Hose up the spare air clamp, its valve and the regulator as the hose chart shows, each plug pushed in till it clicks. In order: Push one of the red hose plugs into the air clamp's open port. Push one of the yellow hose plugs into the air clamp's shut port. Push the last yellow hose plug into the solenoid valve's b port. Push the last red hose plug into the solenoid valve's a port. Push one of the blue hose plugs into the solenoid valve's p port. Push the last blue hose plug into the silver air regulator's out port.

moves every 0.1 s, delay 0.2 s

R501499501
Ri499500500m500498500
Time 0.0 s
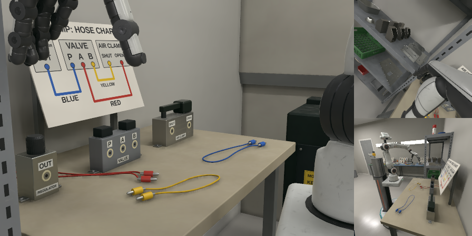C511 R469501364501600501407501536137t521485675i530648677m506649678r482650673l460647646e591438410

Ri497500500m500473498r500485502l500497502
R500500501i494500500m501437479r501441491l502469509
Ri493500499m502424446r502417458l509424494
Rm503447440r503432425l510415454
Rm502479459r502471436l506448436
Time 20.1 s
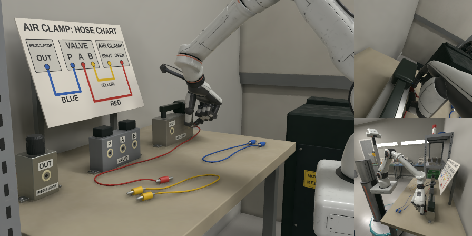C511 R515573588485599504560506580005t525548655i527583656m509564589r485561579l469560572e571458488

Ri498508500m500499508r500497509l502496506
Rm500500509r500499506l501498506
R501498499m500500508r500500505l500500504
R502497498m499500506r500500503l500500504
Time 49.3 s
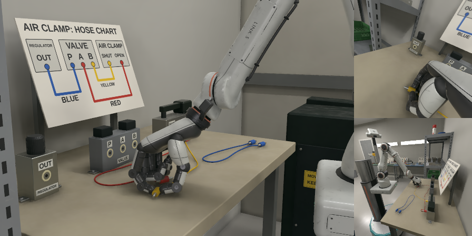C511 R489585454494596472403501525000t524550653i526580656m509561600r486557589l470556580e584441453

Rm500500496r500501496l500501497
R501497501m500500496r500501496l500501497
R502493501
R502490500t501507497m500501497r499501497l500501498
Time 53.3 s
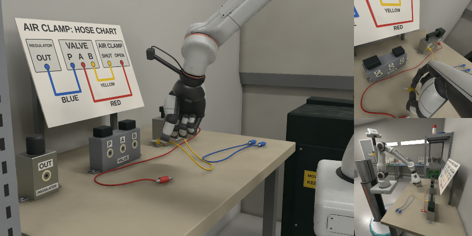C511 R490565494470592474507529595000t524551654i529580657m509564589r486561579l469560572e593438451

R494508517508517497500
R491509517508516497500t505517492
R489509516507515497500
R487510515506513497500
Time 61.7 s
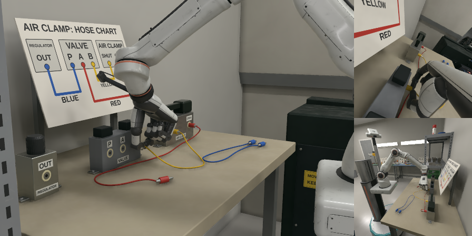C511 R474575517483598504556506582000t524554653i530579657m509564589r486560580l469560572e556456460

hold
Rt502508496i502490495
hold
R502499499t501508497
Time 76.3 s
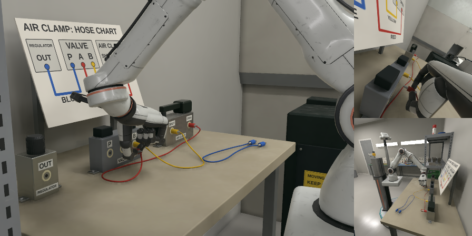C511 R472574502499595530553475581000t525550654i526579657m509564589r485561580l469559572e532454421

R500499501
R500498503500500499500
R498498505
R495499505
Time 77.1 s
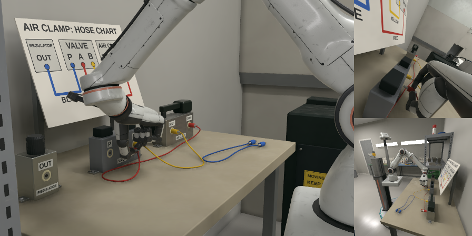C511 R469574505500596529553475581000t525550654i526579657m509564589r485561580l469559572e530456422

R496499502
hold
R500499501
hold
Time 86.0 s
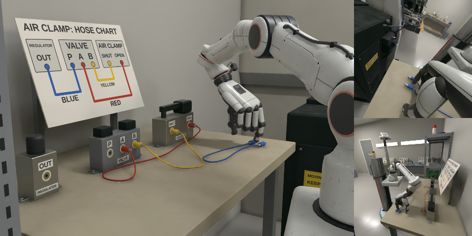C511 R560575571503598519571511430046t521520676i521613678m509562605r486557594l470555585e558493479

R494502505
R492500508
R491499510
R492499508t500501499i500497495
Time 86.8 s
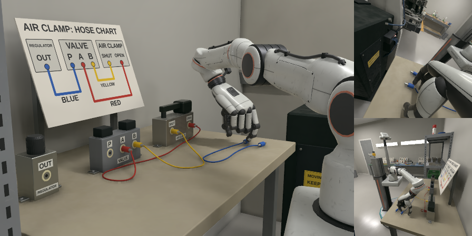C511 R555577575504598518571509430037t522525671i522605667m509562605r486557594l470555585e555510483

R504498487497500496500t501505493i501492499
R503498489497500497500t502511495
R502499492
Rt499496502
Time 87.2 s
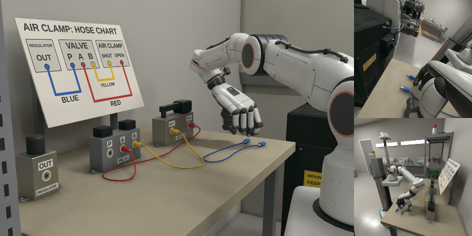C511 R557577570509599513571503430023t523533657i524593657m509562605r486557594l470555585e554504481

Rt500498500i501496499m500500499r500500498l500500499
Rt500500499i500499500m499500500r500501500l501500500
R501499499500499500500i500499500l501500500
R503500498500493500500t501506499i500497499m500500499r500500499l500500499
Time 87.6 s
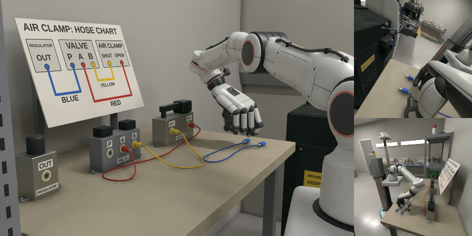C511 R557577569510599513571502430019t523536656i525590656m509562605r486557593l470555584e554503481

R505503497500488500500t501503500i500501500m500500501r500499500l499500500
R504504498501491500500i500499500m500500501r499500500
R504507501t500501500i500502500r500500501l500500501
R504510503
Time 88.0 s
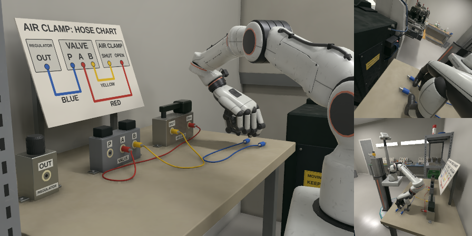C511 R558578568509599513579501438014t524541654i525590656m509561605r486557593l469555584e554496479

R504512503t500502500i500497500l501500500
R502510502t500505500i500496500
R501507501i500495500
R501504500i500495500
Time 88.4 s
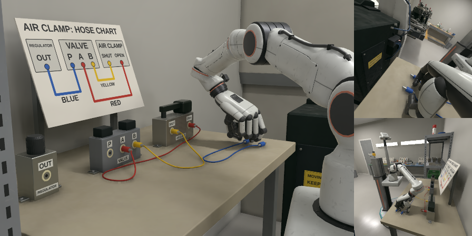C511 R560583570509599514579501439012t524543654i525590656m509562606r486557594l470555585e555497479

Rt500502500i501495500
Rt500502500i501495500
Rt500503500i501495500
Rt500503500i500495500
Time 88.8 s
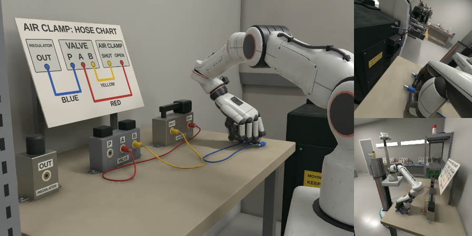C511 R560585571509599514579502439004t524547654i526584657m509561605r486557594l470555585e555499480

Rt500501499i500497498
Rt501508496i501492495m500500496r500501497l500500497
Rt502514493i503486492m500499495r500500496l501500496
Rt502517492i503485491m500500495r500500496l501501496
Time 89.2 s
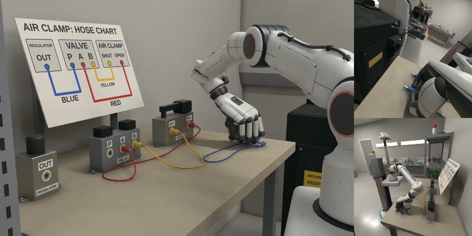C511 R560584571509599514579502439002t524548654i526581657m509561605r486557594l470555585e555499480

Rt502517493i503484492m500500495r500500496l501501496
Rm500500495r500500496l501501496
R500495499m500500496r500501496
R500490498500499500500m500500496r499501496l500501497
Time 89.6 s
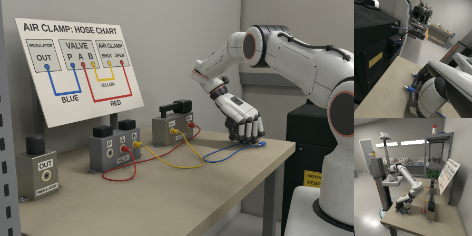C511 R560585571509599514579502439000t524550654i527580656m509561598r486557588l470556579e555499480

R500480497500498500500t503517492i501484491m500500496r499501496l500501497
R498471493499496500500m500500496r499501496l500501497
R492465486499492499500m500501497r500501497l500501497
R484464478499487498500
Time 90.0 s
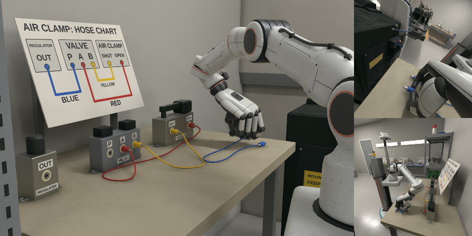C511 R559579570508599514581502441000t524550654i526580656m509561593r486558583l470558575e555496479

R477470472499485497500m500502498r500502498l500501499
R472478468499484497500
R469486465499483497500
R469490465499483497500
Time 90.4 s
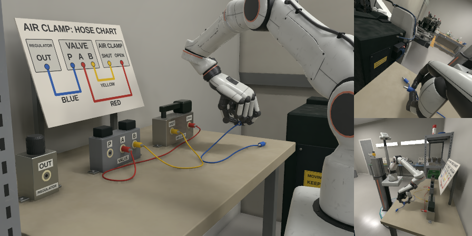C511 R551566560508599515591499458000t524550654i526579656m509563589r486560580l469559572e553478469

R468493464498482496500
R467495464499483496500
R466497464499483497500
R467498465499483498500
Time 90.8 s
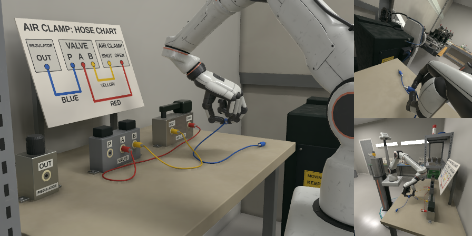C511 R537562546509598516598494484000t524550654i526579656m509564589r486560580l469559572e548463454

R468499465500483498500
R467499465500483497500
R467501465500483497500
R467503466500483498500
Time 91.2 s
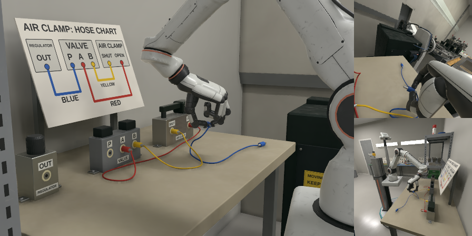C511 R524562532509598518599490507000t524550654i526579656m509564589r486560580l469559572e545455441

R467503466500483498500
R466502466500484498500
R466503467501483498500
R466504468501483498500
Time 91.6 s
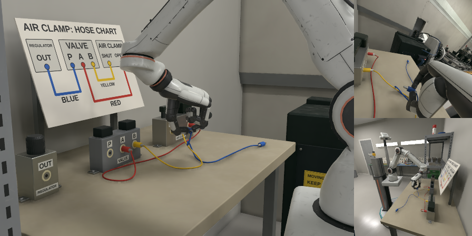C511 R507563516508597522592485535000t524550654i526579656m509564589r486560580l469559572e543451431

R468505469501483499500
R468505470501483499500
R467506471501483498500
R465507473501483498500
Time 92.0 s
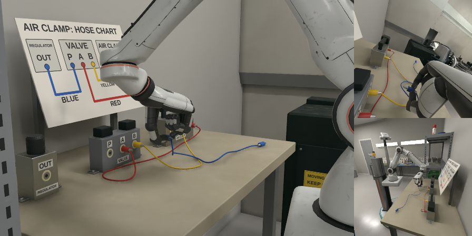C511 R492565502505596526580480557000t524550654i526579656m509564589r486560580l469559572e540450422

R463510477501484499500
R464511483501485500500
R469512491501488500500
R475510498501491500500
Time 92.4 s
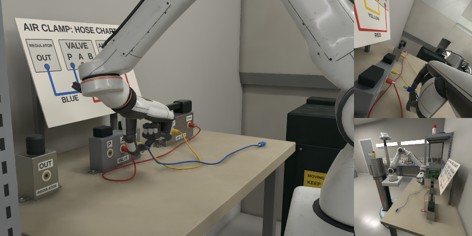C511 R476569491502596529563476574000t524550654i526579656m509564589r486560580l469559572e535451417

R484508503500495501500
R490504504500497501500
R497501503
hold
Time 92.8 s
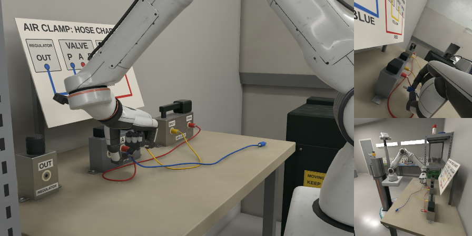C511 R466573490500595530554475580000t524550654i526579656m509564589r486560580l469559572e529455416

hold
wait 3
R501499501
hold
hold
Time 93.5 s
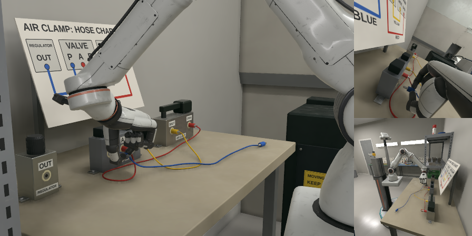C511 R465574490499595530553475581000t524550654i526579656m509564589r486560580l469559572e529455416

hold
R500500501500501500500
R499501502499503500500
R497501504499504500500
R495500505500503501500
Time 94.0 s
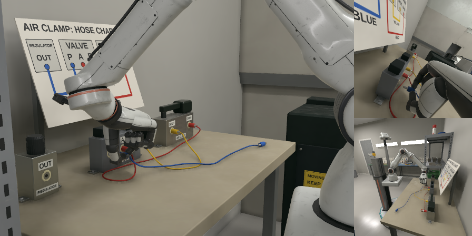C511 R465574491499595530553475581000t524550654i526579656m509564589r486560580l469559572e529455416

R493499506500502501500
R492499505
R492499505
R494499504
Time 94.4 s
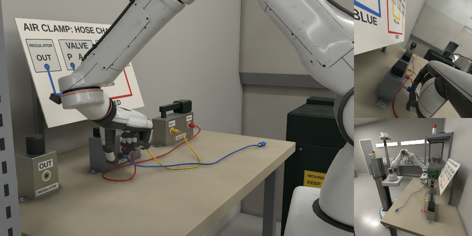C511 R463574493500596529558476578000t524550654i526579656m509564589r486560580l469559572e526458418

R497499503t504517491i503485492r499501499
R498499501
R499499501
hold
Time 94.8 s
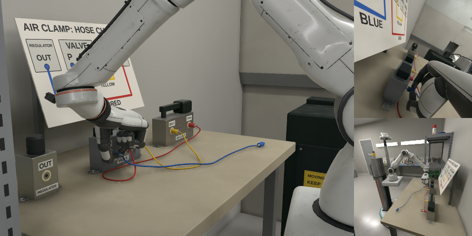C511 R460574494500596529558476578000t524550654i526579656m509564589r486560580l469559572e524460419

hold
hold
R498499501
R495499502500501500500
R494499503500502500500
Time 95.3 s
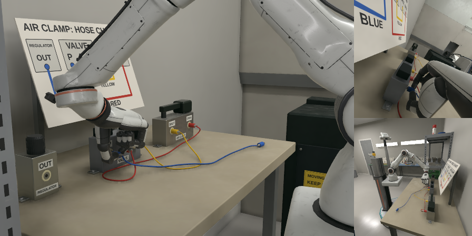C511 R460574495500596529558476578000t524551654i527580656m509564589r485561579l469559572e524460419

R495500502501503500500
R495499502501502501500
R495499502
R495499503
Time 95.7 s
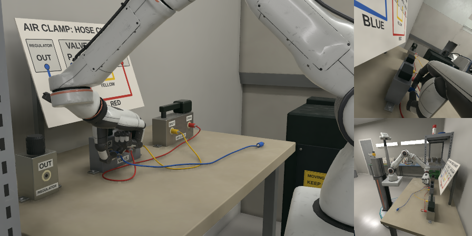C511 R458574495501595530560475576000t523551654i527580656m509564589r485561579l469559572e522462420

R494499503500500500500
R494499503
hold
R496500502t506516492
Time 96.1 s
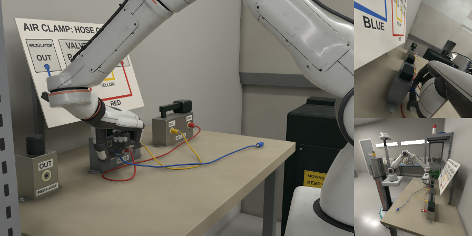C511 R458574496501595530561476575000t523551653i527580656m509564589r485561579l469559572e522462420

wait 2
R497500502t506514494i502487493
R499500500t505512495i501488494
R501500499t505511495i501490495
R503500498t505510496
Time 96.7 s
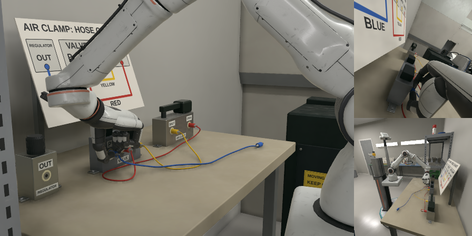C511 R457574496501595530562476575000t523551653i527580656m509564589r485561579l469559572e521462420

R503500498i502491496
Rt504510496
Rt503509496i501492496
hold
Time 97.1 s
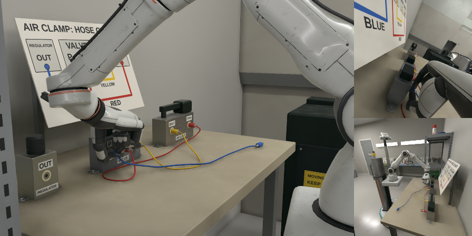C511 R457574495500595530561476575000t525550654i526580656m509564589r485561579l469559572e522462420

hold
R501499500t502505498i501496498
R502499499t501500500i501500500
Rt500499500i500501500
Rt500498500i500501500
Rt500498500i500502500
Rt500497500i500502500
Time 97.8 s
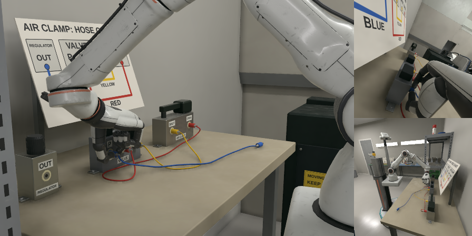C511 R458574495501595530561476575003t526549654i526582657m509564589r485561579l469559572e522462419

Rt499492500i498510499m500499506r500500504l501498503
Ri498511499m500499508r500498505l501496505
R501498500i499508500m500500508r500497510l501497508
R502497500m500500509
R505492500500501500500m500499508r500500505l501499504
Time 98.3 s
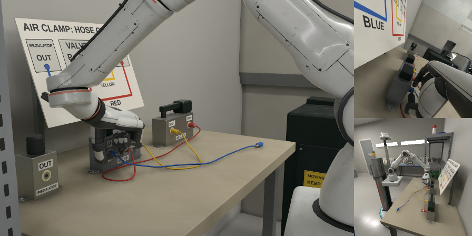C511 R458574495501595530561476575014t525541654i525591656m509562594r485560583l469557575e522462419

R507486500500502500500r500500503l501500502
R514480502499505501500r500500503l501500503
R522476506498509501500t500501501i500499500m500500501r500499503
R531476512498512501500t500501500l500500502
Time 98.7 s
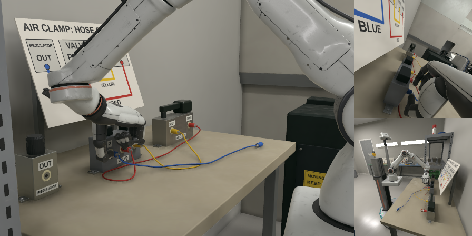C511 R459571495501595530562476575017t524540654i525594657m509562604r486558591l470555582e524460419

R538479517498515501500
R542485520498517501500
R542490521498517502500i500499500
R542493522499517502500t500501500i500498499l501500500
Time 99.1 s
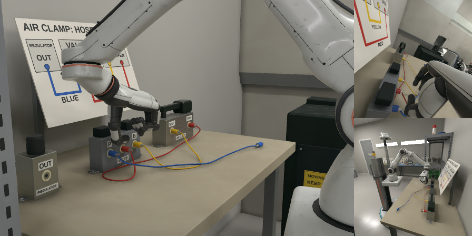C511 R469563499503596528572479566016t524540655i525593657m509561605r486557594l470555584e531455421

R543494523499518501500t500499500i500499500
R542497523498518501500t500500501
R543499524499517502500
R543500524499517502500t500501500
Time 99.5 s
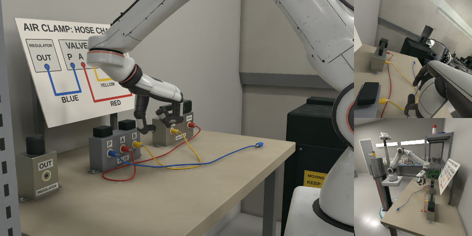C511 R488558508506597524587483546015t525541654i525592656m509561605r486557594l470555585e537453426

R543499524499517502500
R543500524500517502500
R544501524500517502500
R544502524500517502500
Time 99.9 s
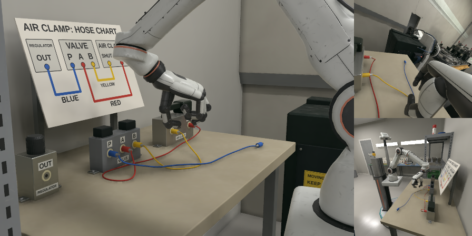C511 R506558519508598520597487522015t525541655i525592657m509561605r486557594l470555585e541453434

R542502524500517502500i500499500
R543503524500517502500t500501499i500498499
R543505525500516502500t499500500i500499500
R543506524501517502500t500501500
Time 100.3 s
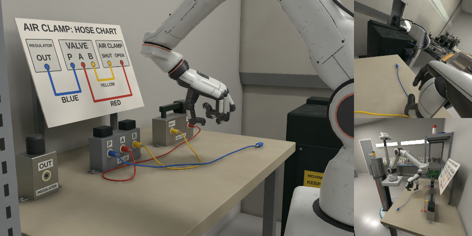C511 R527559531509598516599492493015t525541655i525592657m509561605r486557594l470555585e546456442

R543507524501517502500
R543508523501516502500
R542511522501516502500
R538514520502516502500
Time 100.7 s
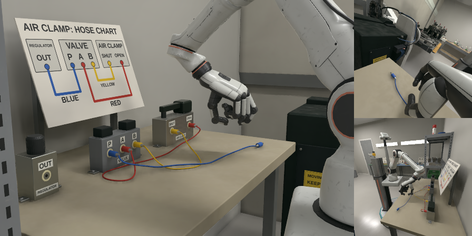C511 R546562542509599514595496468014t524542654i525592657m509561605r486557594l470555585e552461453

R532518519502514502500
R524520515502511501500
R517521511501509501500
R509516506501506501500
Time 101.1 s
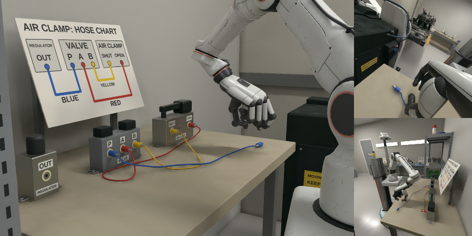C511 R562568551509599513585499447013t524542654i525592657m509561605r486557594l470555585e558469464

R505511502501503500500
R502505500
R500502499
hold
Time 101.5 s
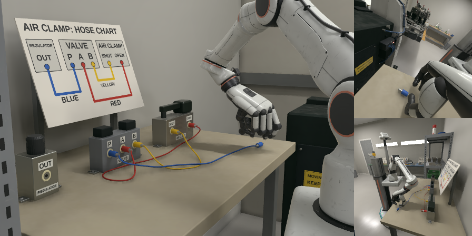C511 R567576555509599512579500439013t524542654i525592657m509561605r486557594l470555585e559476470

hold
hold
hold
hold
R499499498
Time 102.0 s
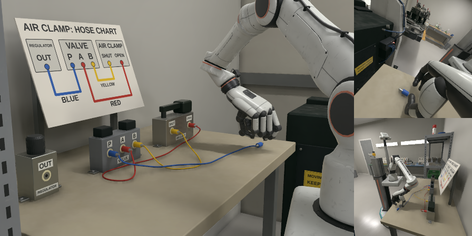C511 R568577555509599513579500439013t524542654i525592657m509561605r486557594l470555585e559476470

hold
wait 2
R501504501501503500500
R501510503501506501500
R502514504
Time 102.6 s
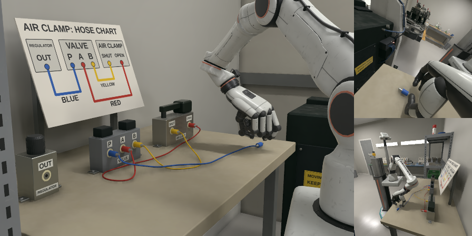C511 R567577555509599513579501439013t524542654i525592657m509561605r486557594l470555585e559476470

R503513504t500502500i500497500
R503510502t500504500i500495500
R502507500i500495500
R501504499t500503500i501495500
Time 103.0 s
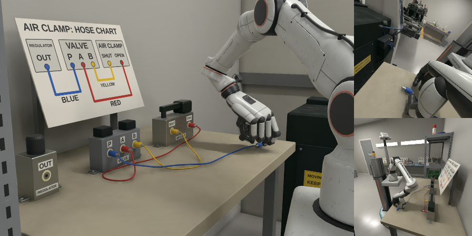C511 R568582557509599513575501434013t524543654i525591657m509561605r486557594l470555585e559481473

R501501499t500502500i501494500
Rt500502500i501495500
Rt500503500i500495500
Rt500504500i500495500
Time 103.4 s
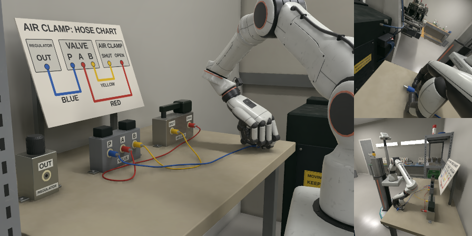C511 R568585557509599513576502435005t524547655i526584657m509561605r486557594l470555585e559481473

Rt500502499i500497498
Rt501508495i502491494m500500497r500501497l500501497
Rt502515492i503485491m500500495r500500496l501500496
Rt502516492i503485491r500500496l501501496
